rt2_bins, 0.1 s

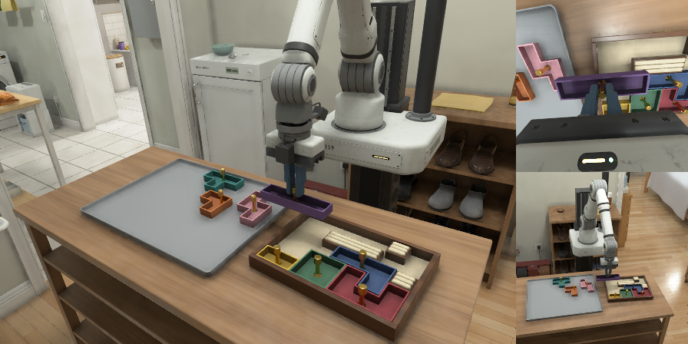R 532 51 982, 0 0 -100, 6 100 0, 12. Base. Camera 1131 409 1378, -71 -54 -45, -58 81 -6

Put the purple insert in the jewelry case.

0 122 145 128 128 128 128 240 128 128 128
